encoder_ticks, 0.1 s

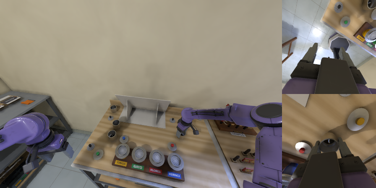R joints 121 49 22 93 -51 -56 15, 501 -387 54, 0 -1 -100, 38 -92 1, 59. L joints 147 76 40 129 -44 -106 80, 387 300 246, 0 0 -100, 0 -100 0, 74. Torso joints 765. Base. Camera 136 -15 717, 80 -14 -58, -18 -98 0
3423,2605,2293,3106,1464,1411,2217,59,3721,2917,2505,3513,1552,839,2960,74,765,0,0,2048

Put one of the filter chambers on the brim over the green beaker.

3419,2605,2295,3104,1462,1413,2209,46,3720,2915,2506,3511,1553,840,2960,74,765,0,0,2048
